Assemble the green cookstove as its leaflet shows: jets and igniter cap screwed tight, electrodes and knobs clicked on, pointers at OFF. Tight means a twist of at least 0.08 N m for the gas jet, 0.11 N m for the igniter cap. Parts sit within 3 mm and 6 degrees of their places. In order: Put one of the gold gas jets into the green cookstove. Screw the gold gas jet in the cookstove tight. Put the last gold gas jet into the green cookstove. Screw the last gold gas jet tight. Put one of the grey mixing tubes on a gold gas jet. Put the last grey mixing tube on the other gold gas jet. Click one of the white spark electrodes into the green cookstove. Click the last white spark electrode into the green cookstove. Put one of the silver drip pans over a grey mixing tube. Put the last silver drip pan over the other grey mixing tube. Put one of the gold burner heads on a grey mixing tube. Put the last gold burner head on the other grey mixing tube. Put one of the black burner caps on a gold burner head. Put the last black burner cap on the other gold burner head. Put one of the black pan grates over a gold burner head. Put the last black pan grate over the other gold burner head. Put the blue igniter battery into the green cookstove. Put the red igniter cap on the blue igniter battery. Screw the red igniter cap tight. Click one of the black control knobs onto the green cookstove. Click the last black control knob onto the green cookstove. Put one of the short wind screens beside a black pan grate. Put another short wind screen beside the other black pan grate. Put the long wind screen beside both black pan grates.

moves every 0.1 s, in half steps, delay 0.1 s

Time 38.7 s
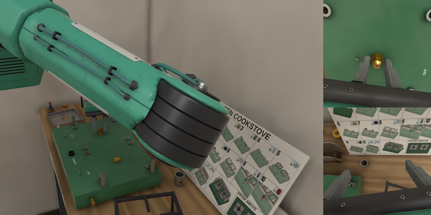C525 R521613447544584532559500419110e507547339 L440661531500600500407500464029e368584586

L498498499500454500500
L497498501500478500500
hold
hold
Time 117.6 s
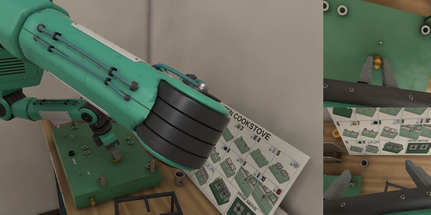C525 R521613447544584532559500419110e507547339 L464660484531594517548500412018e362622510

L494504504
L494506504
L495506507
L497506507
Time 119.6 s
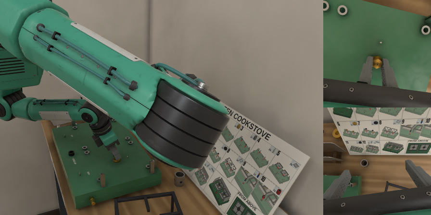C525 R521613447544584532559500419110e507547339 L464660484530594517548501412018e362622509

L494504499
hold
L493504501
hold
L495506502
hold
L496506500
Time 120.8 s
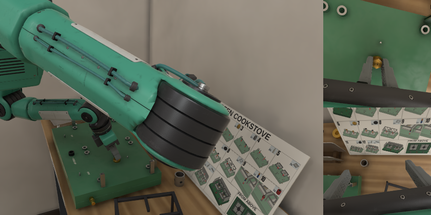C525 R521613447544584532559500419110e507547340 L464660484531594516547500412018e362622510

L493506501500496500500
L495504502500492500500
L496506500
L494506499499502502500
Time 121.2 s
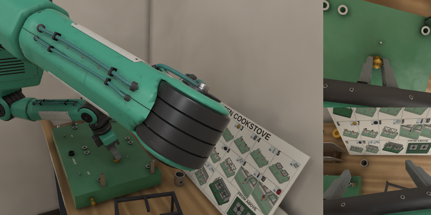C525 R521613447544584532559500419110e507547340 L464660484531594517549500413018e361622509

L493506501499508502500
L495504502
L496506500499498502500
L493506501499492502500
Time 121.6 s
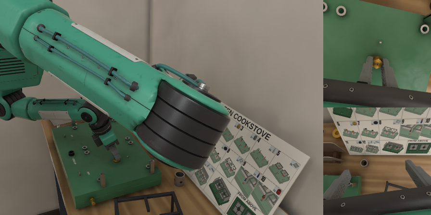C525 R521613447544584532559500419110e507547340 L464660484531594516546500411018e361622510

hold
L495506502499502502500
L495506502499506502500
hold
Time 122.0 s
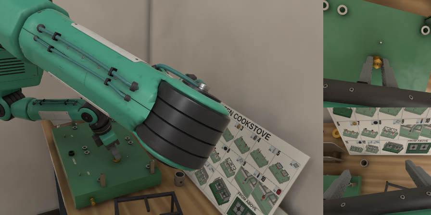C525 R521613447544584532559500419110e507547340 L464660484531594516547500412018e361622509

hold
L497504501500494500500
L497506501
L496506500
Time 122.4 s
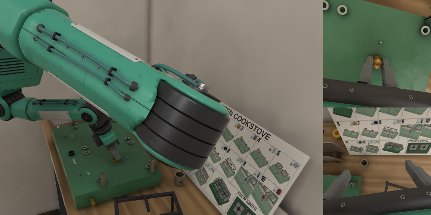C525 R521613447544584532559500419110e507547340 L464660484531594517549500413018e361622509

L497506501499506502500
L496504498
hold
L494506499500496500500
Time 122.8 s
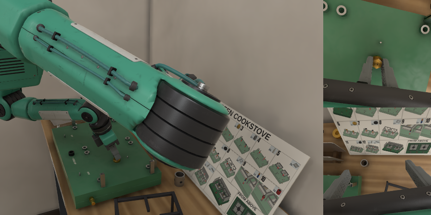C525 R521613447544584532559500419110e507547340 L464660484531594516547500412018e361622510

L496506498500494500500
L494504498
L494504498499504502500
L494506499499508502500
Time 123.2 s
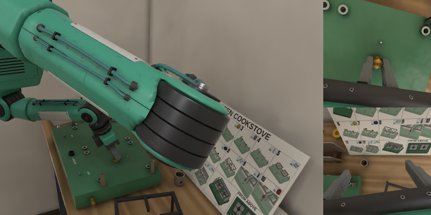C525 R521613447544584532559500419110e507547340 L464660484531594517549500413018e361622509

hold
L494504499500496500500
L493504501499492502500
L493506501499496502500
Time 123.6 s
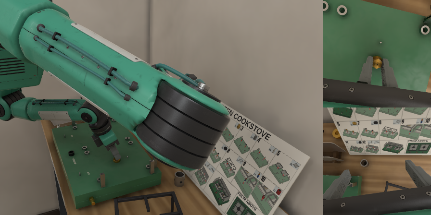C525 R521613447544584532559500419110e507547339 L464660484531594517548500412018e361622509

L493506501499502502500
L493506501499506502500
L495506502
L494506504499500502500
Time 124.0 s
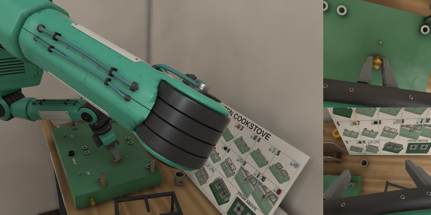C525 R521613447544584532559500419110e507547340 L464660484531594516547500412018e361622509

L494506504500494500500
L496506505
L497506503501500503500
L497506501501506503500
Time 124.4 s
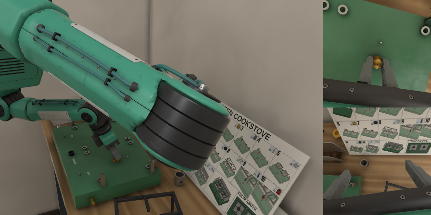C525 R521613447544584532559500419110e507547340 L464660484531594516549499413018e361622509

L496504500
L496506500500500500500
L497506501500494500500
L498506499499494502500
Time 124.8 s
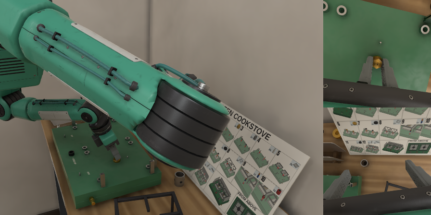C525 R521613447544584532559500419110e507547340 L464660484531594516547500412018e361622509

L499504497
L497504497500506500500
L497504497500508500500
hold
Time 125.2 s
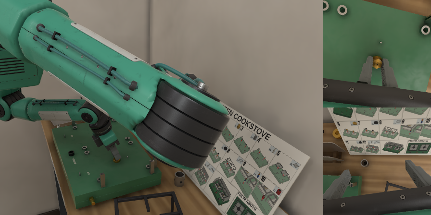C525 R521613447544584532559500419110e507547340 L464660484531594517547500412018e361622509

L495504496500496500500
L494504493498492499500
L493506495497496501500
L496506500497504501500
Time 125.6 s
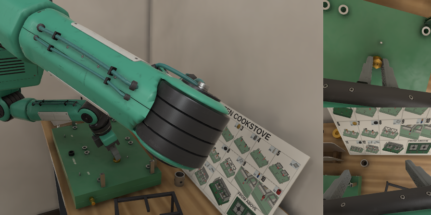C525 R521613447544584532559500419110e507547339 L464660484531594518550500413018e361622508

L494504498499508502500
L494504499499506502500
L492504499499498502500
L491504501499494502500
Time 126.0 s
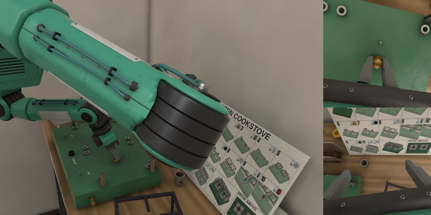C525 R521613447544584532559500419110e507547339 L464660484531594516547500411018e361622509

L490506502
L490506502499502502500
L492506503499506502500
L491506505
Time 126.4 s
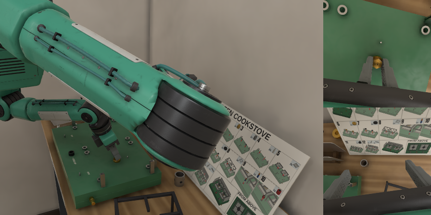C525 R521613447544584532559500419110e507547339 L464660484531594516547500412018e361622509

L491506505499498502500
L492506508501494503500
L495506507501494503500
L495506507501498503500
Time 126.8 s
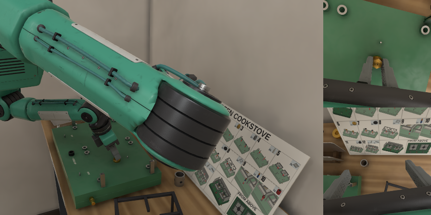C525 R521613447544584532559500419110e507547340 L464660484531594516548499412018e361622509

L495506507501504503500
L494506504502506501500
L494506504502502501500
L493506506501494503500
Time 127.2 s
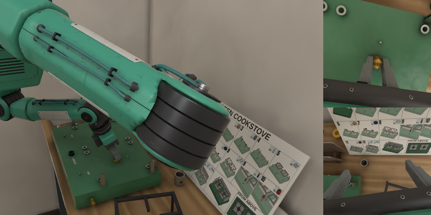C525 R521613447544584532559500419110e507547340 L464660484531594516546499411018e361622509

L495506507499492502500
L496506505
L494506504502504501500
L496506505502508501500
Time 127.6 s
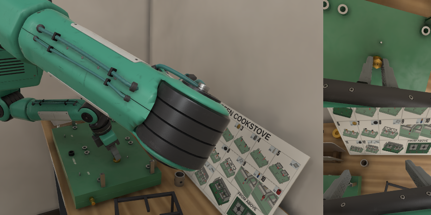C525 R521613447544584532559500419110e507547340 L464660484531594516549499413018e361622508

hold
L496506505501496503500
L493506506501492503500
L496506505
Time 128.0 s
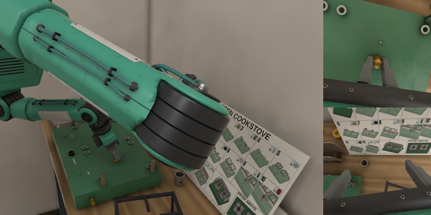C525 R521613447544584532559500419110e507547340 L464660484531594516548500412018e361622509

L498506506499502502500
L496506505500506500500
hold
L498504506501498503500
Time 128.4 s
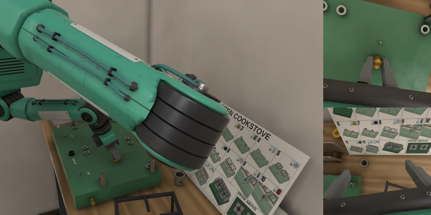C525 R521613447544584532559500419110e507547340 L464660484531594516546499411018e361622509

L498506504501494503500
L497506503500494500500
L498504504500500500500
L498504504500506500500
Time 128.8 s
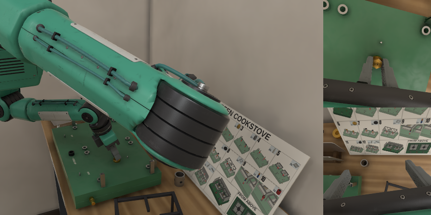C525 R521613447544584532559500419110e507547340 L464661484530594516549500413018e361622508

L497506501500506500500
L497506503500500500500
L497504503500494500500
L497504503502492501500
